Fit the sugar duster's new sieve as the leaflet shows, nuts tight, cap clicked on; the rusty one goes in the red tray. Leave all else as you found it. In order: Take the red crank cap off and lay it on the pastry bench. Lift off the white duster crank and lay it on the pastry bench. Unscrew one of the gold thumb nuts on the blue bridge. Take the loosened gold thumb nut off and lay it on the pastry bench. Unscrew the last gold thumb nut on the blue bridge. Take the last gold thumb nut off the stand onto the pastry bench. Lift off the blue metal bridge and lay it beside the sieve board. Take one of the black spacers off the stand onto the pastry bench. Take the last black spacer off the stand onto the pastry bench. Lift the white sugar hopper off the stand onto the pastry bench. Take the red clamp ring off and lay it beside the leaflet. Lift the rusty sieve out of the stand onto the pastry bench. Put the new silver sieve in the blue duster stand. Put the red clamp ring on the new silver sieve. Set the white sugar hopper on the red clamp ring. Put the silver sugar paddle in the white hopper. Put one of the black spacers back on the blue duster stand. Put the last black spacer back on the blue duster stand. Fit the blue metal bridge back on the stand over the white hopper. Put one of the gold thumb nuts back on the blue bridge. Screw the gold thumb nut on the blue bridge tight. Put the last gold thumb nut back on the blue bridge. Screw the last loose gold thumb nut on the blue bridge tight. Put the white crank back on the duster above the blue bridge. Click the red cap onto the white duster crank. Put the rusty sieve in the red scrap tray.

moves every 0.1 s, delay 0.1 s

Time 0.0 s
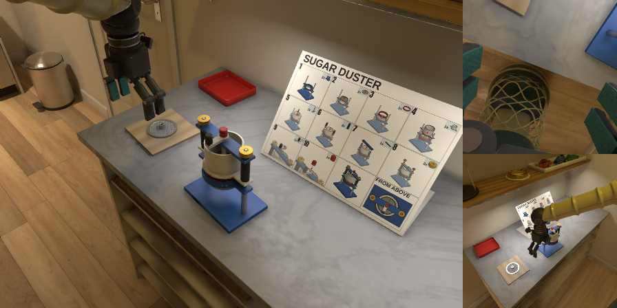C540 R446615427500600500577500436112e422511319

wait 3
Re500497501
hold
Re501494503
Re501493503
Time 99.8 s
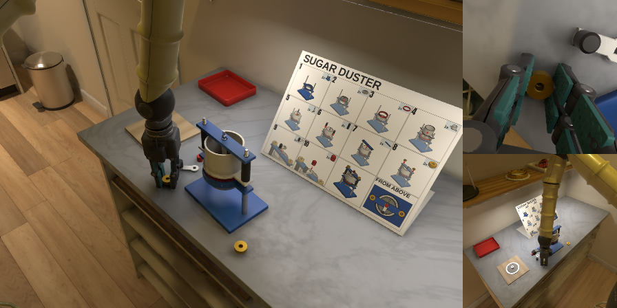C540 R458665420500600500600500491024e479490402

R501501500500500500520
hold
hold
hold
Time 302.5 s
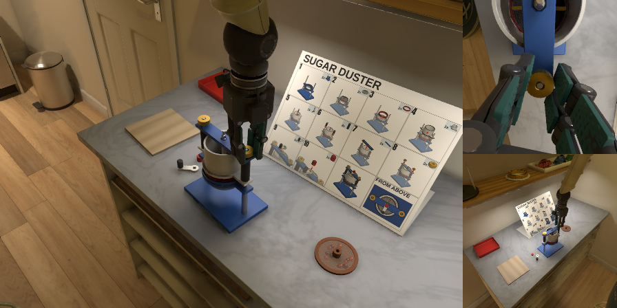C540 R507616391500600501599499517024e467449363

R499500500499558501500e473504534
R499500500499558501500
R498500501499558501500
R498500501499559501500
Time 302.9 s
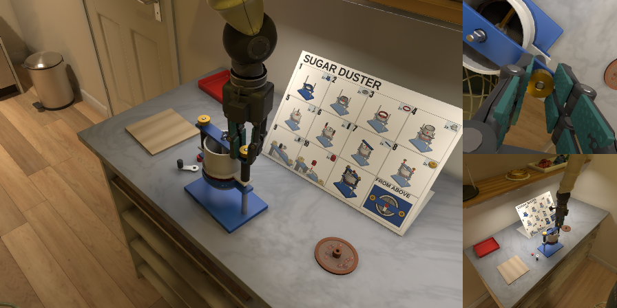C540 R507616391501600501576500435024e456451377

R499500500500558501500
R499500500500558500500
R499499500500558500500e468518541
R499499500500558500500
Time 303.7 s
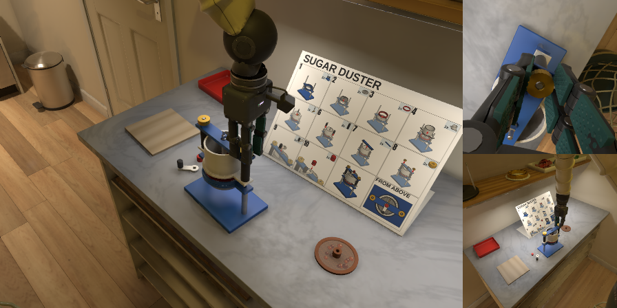C540 R507616391500600501421500438024e431467408

R499499500499557500500
R499499500499557500500e478527526
R499500500500556500500e480527524
R499500500500551500500
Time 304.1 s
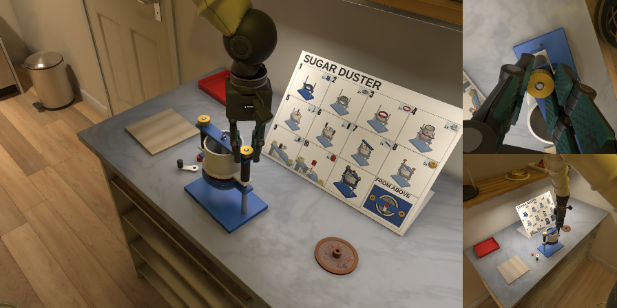C540 R507617391500600500400500508024e424475417

R499500500500534500500
hold
hold
hold
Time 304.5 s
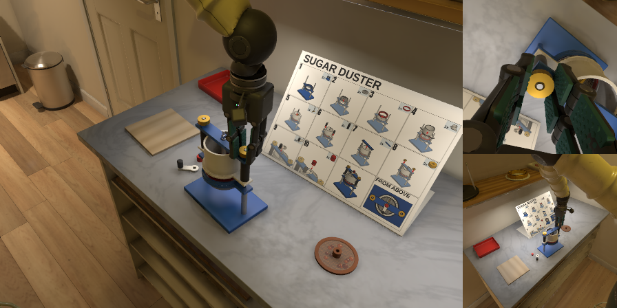C540 R507617391500600500414500551024e420481421

R500500501500504500520
hold
R500500501500503500500
R499499500
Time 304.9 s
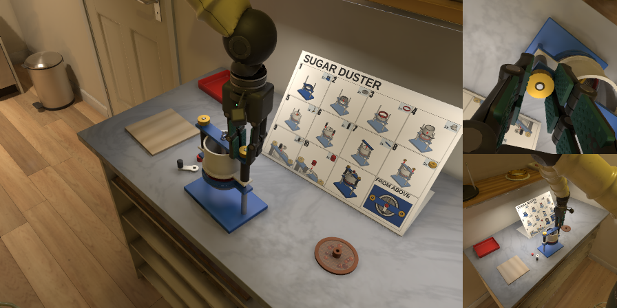C540 R507617391500600501415500552032e420481421

hold
hold
R500494499
R499484500500499500500e497482487
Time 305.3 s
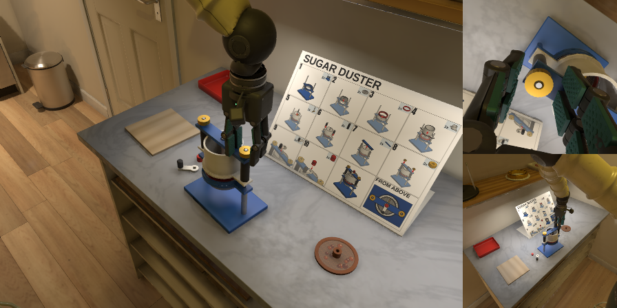C540 R507616391500600500416500554044e420481421

R493477505500495500500e494467476
R483475513500487500500e488460469
R474477522499480500500e485457463
R468481530499475500500e487456458
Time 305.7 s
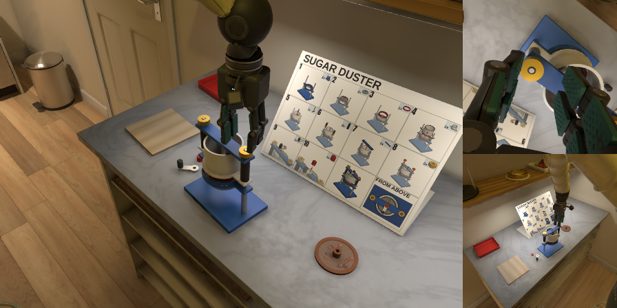C540 R504608394500600501411500546044e417469412

R466485534500471500500e492461458
R466489534501470501500e490474470
R468496532500470501500e488486484
R468503531500470500500e491493492
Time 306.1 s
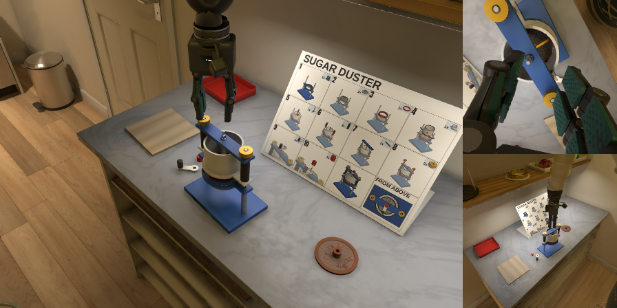C540 R488601410500600500400500500044e409453396

R469511530500469501500e498497496
R472518527500470501500e507500500
R475525522501470501500e516503503
R478531519501470501500e524505506
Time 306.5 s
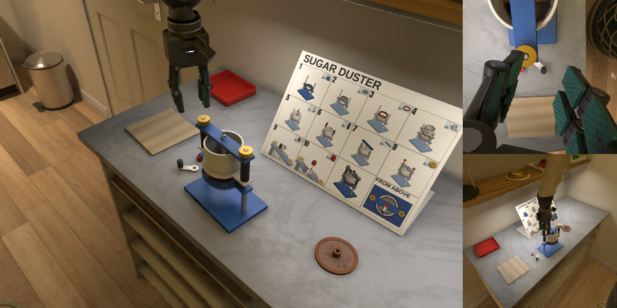C540 R475607422501600499410500456044e410453396

R481536516500470501500e532509509
R484539514500470501500e539513512
R488543510501470500500e543518514
R491547508501469500500
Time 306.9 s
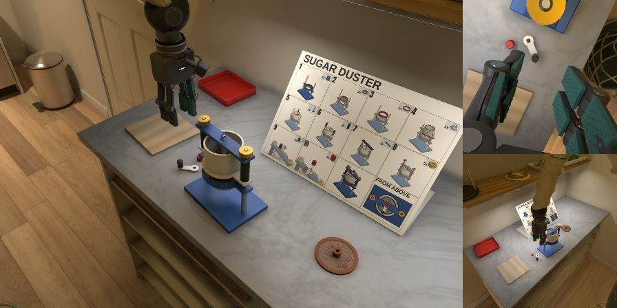C540 R468621429500600499435499424044e420457400

R494549507501470500500
R496550505501472500500
R498544503500477500500
R499533502500484500500
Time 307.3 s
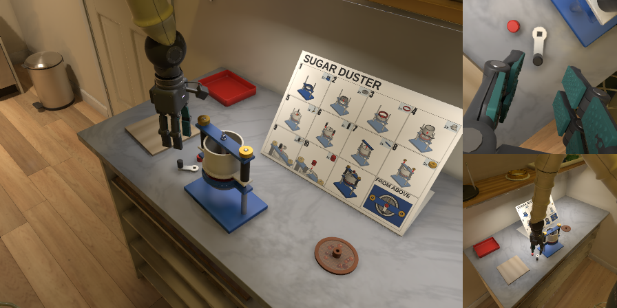C540 R465642432500600500475500403044e439469408

R499520500501491500500
R500508499501496500500
R500501500
hold
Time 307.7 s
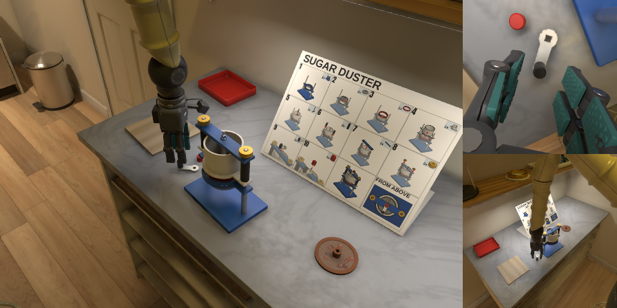C540 R465652432500600500492500400044e446477412

hold
hold
R500507500
R500514500
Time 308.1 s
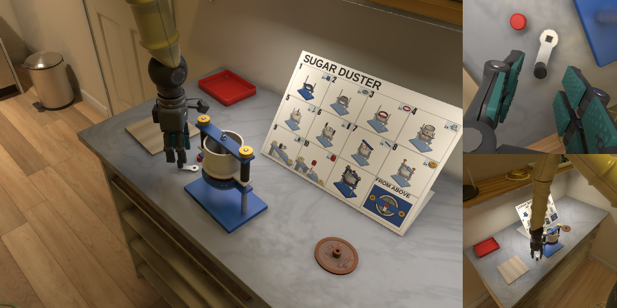C540 R465652433500600500491500400044e447478413

R500519500
R500519500
R499516499
R499511499
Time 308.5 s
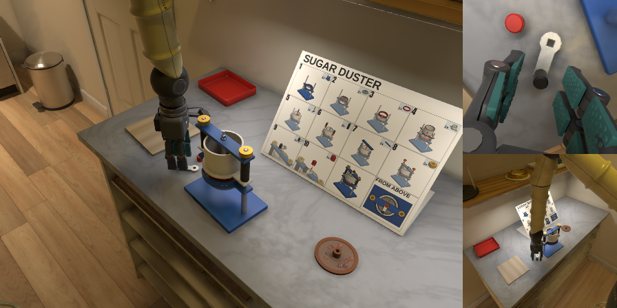C540 R465660433500600500491500400044e450484415

R500506499
hold
hold
hold
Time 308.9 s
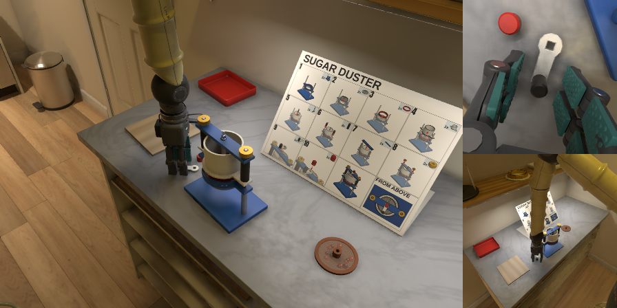C540 R465663432500600500491500400044e452487416

R499499501500500500463
hold
R500500500
hold
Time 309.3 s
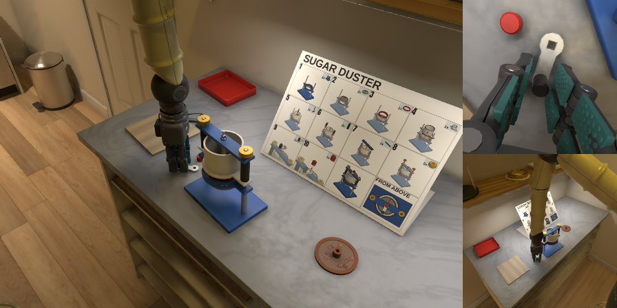C540 R465663433500600500491500400011e452487416

hold
hold
R499497500
R499492500
R499484500
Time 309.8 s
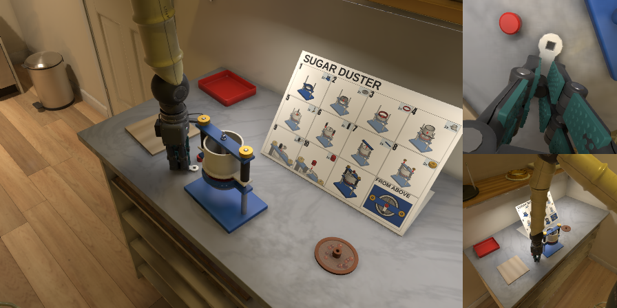C540 R465662433500600500491500400011e451485416

R499477499
R499475499
R500479499
R500486500
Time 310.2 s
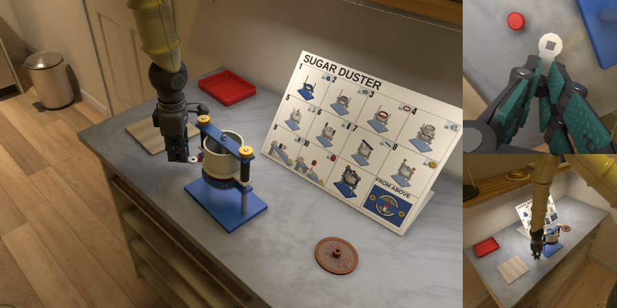C540 R465654432500600500491500400011e447479413

R500494500
hold
hold
R500487500500497500500
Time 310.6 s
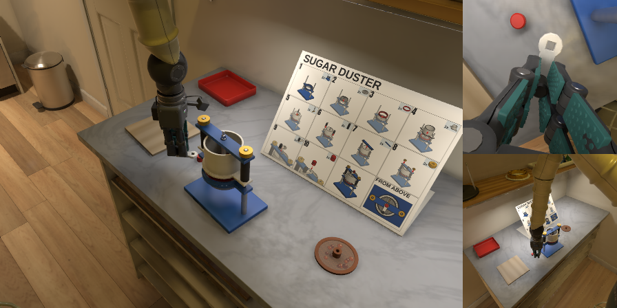C540 R465650432500600500491500400011e445476411

R500473501500494500500
R500460498500491500500
R502453496500489500500
R504451495499487500500
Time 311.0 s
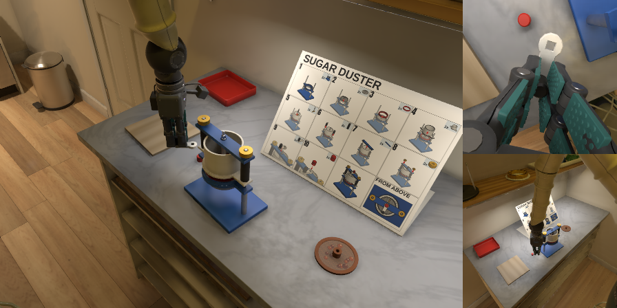C540 R465637432500600501502501400011e439463402

R505452493499486500500
R507452490499485500500
R510454486500485500500
R515458478500484500500
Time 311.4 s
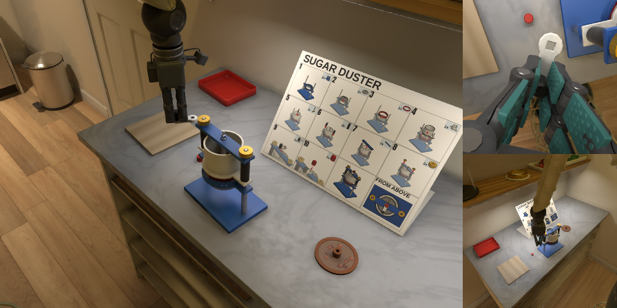C540 R468619429500600500520500402011e434452390

R520464472499484500500
R525475466499485500500
R528487462499486500500
R529500460499487500500
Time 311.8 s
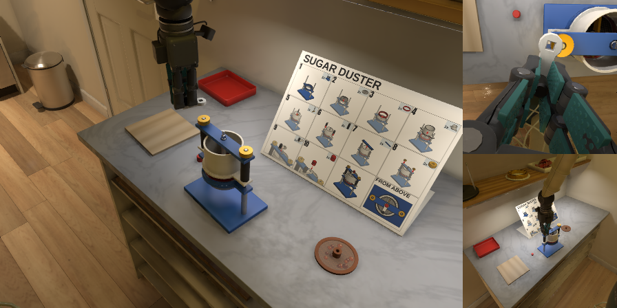C540 R476603417500600501543500410011e438441371

R527509461499488500500
R521512470500491500500
R513511480500495499500
R506506490499497499500
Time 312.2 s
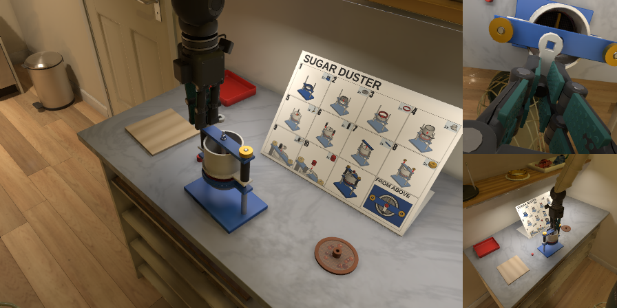C540 R487605401499600501558501418011e451440360

R501502498
hold
hold
R500503500499498501500
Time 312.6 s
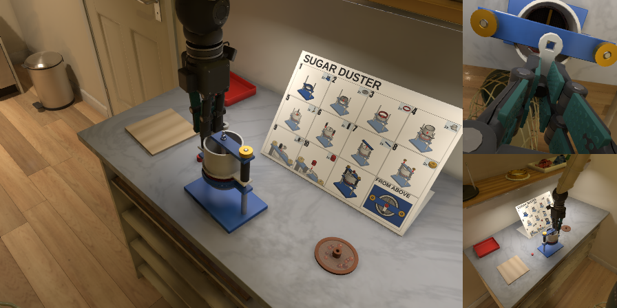C540 R488607399500600500560500420011e453441360

R499506501499495502500
R499507501
R499507500
R499507500
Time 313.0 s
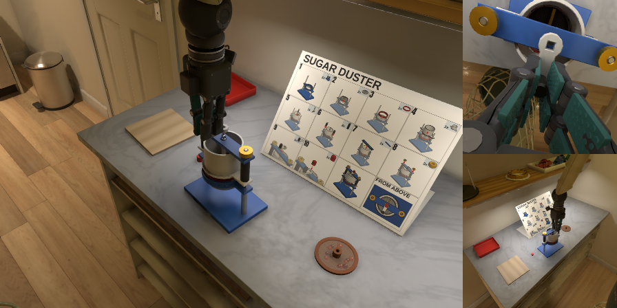C540 R488610399498600499563500423011e456443361

R499507501
R499507501
R500506500
R500505499
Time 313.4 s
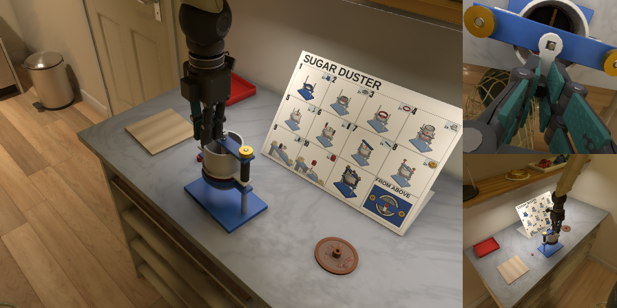C540 R488613399498600499563500422011e458445364

R499505500
R499503500
hold
R499500500
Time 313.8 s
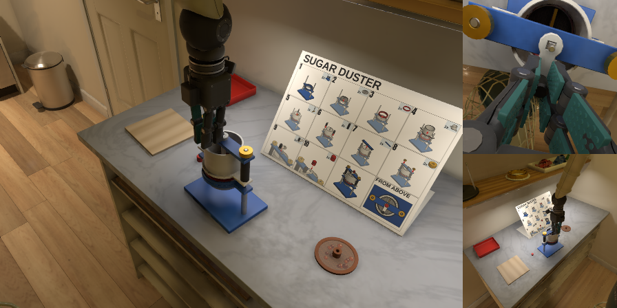C540 R488614399498600499563500423011e459446364

hold
R500500500499499500533
hold
R499500500500500500500
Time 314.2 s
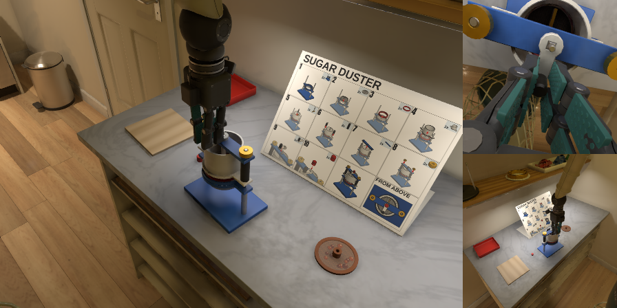C540 R488614399498600498564500423034e458446365

R499500500
R500498500
R499488500
R498477501
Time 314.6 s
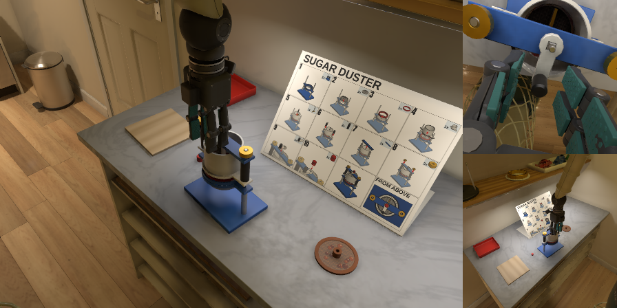C540 R488613399498600498564500423044e457444364

R496469506
R494465514
R492469528
R489478540
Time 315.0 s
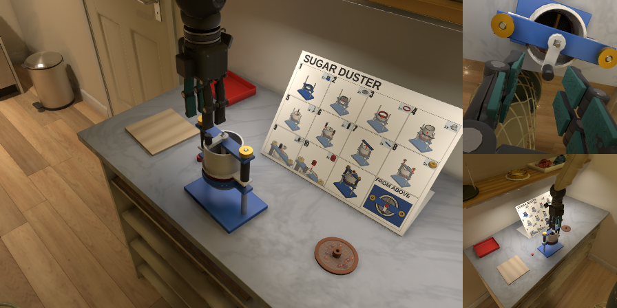C540 R486600404499600499564500423044e450439358

R488493547500500500500
R488508548
R489522544
R490532538501500500500
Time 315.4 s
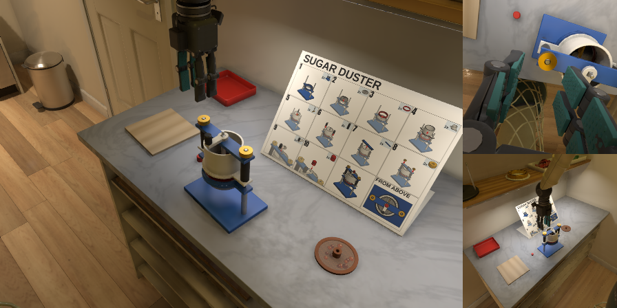C540 R481601425499600498564499423044e443443372

R492540531
R493546526
R495550521
R497551517502500499500
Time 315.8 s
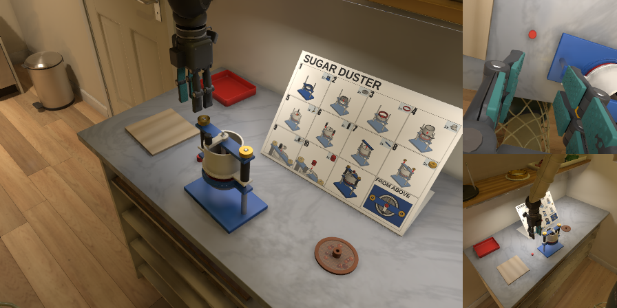C540 R478620438499600498564499423044e447456390

R498552511
R497553507
R498553504
R500550502
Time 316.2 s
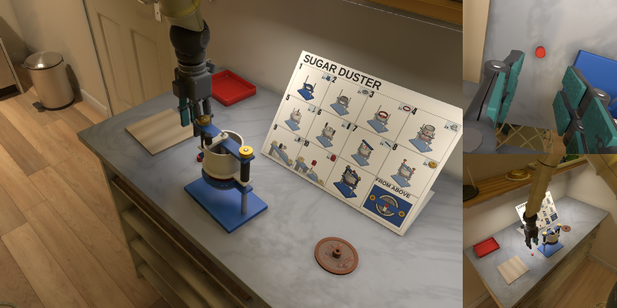C540 R477642442500600499564500423044e454472404

R500541500
R500530499
R500515499
R499505499
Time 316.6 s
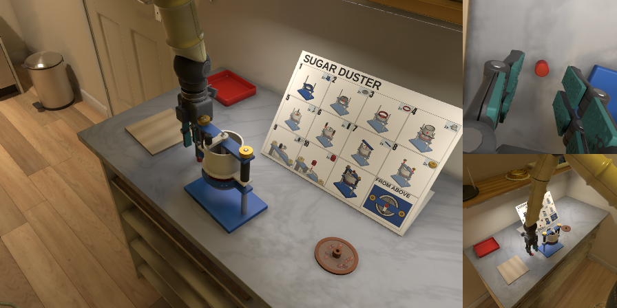C540 R477656442500600499564500423044e458483411

hold
hold
R502510500
R503521500
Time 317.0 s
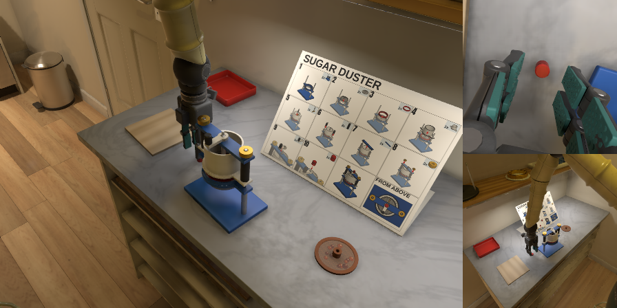C540 R477657442500600500564500423044e459485412

R503522500
R502517500
R500508500
hold
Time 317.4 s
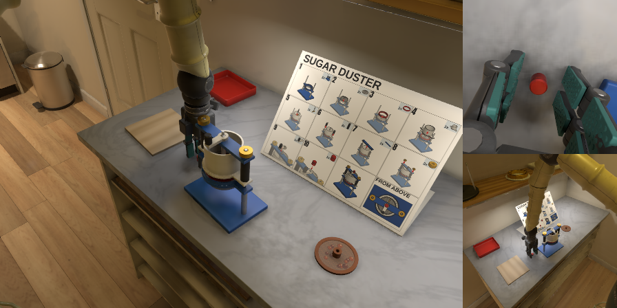C540 R478665442500600500564500423044e461491415

R499499500
hold
R500500500500500500464
hold
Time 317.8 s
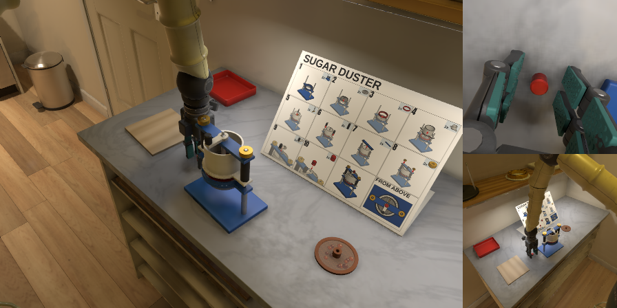C540 R478665442500600500564500423039e461491415

hold
hold
R500499500
R499495499
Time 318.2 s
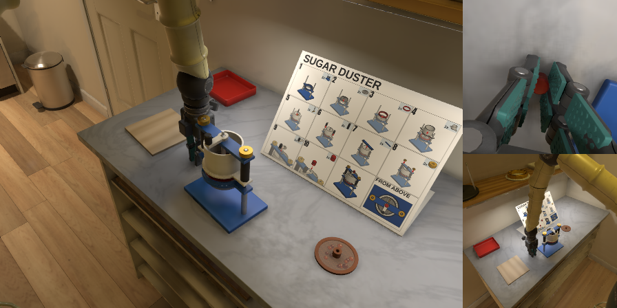C540 R478665442500600500564500423013e461491415

R499489499
R499481499
R499475500
R499476500
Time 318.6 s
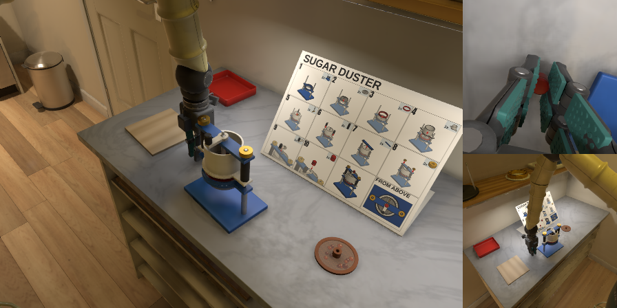C540 R478657442500600500564500423013e459484411

R499482500
R499490500
hold
hold
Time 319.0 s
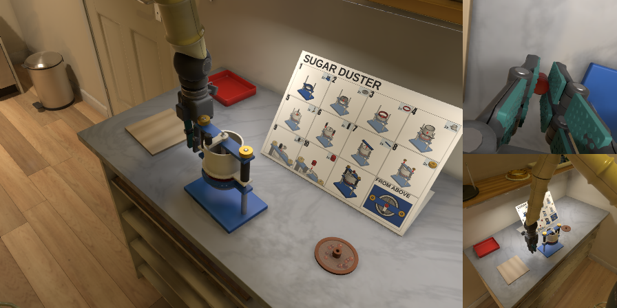C540 R478652441500600500564500423013e457480409

R500487500
R501472499
R502459497
R503453494
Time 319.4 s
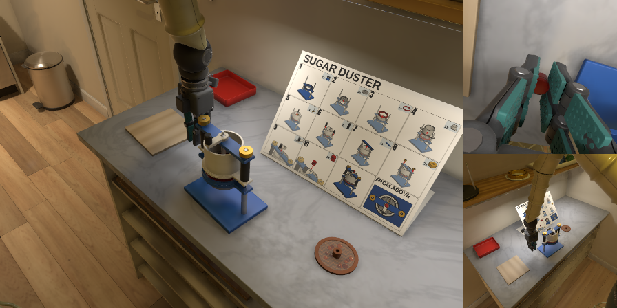C540 R478644441500600500564500423013e456476406

R505451492
R506452490
R507454487
R510456483e494470464
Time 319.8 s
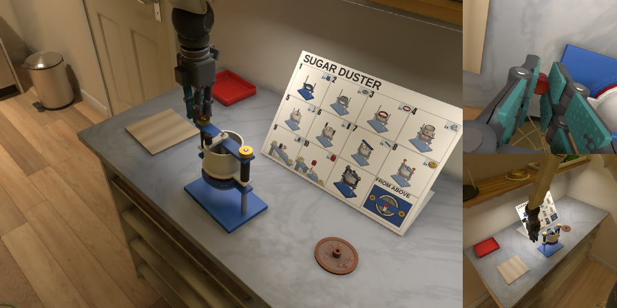C540 R481621437500600500564500423013e450456389

R513460476e498473462
R516465471e499475462
R519473466e504480463
R522481461e508484466
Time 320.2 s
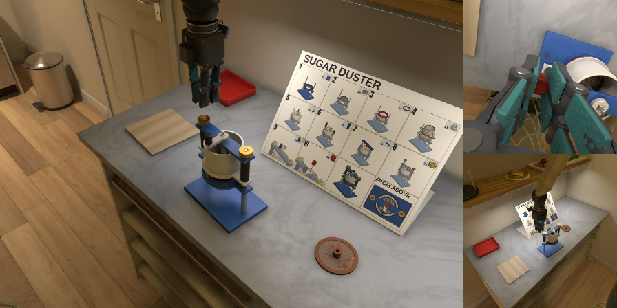C540 R487605424500600500564501423013e450446372

R523492459e513490471
R521502460e515496478
R515509469e514501488
R509511481
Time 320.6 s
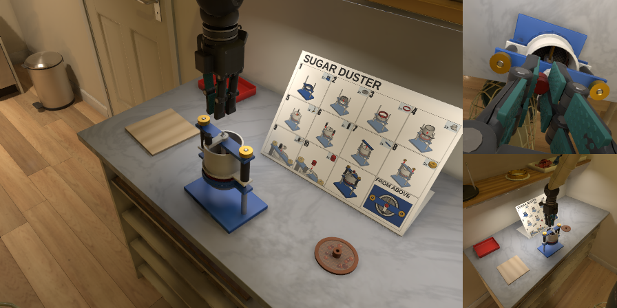C540 R496605408499600501564501423013e457443361

R504508491
hold
hold
hold
